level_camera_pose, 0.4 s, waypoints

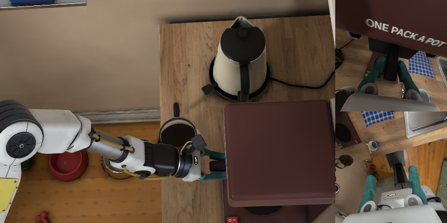R -41 983 -56, 0 100 0, 2 0 -100, 72. L 33 1190 317, 89 46 2, 2 0 -100, 23. Camera 1439, -7 93 36, 100 8 0
R490746236500600500502500400072 L508798329589546502502500400023

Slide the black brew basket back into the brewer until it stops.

R491746236500600500502500400072 L509797329589546502502500400044
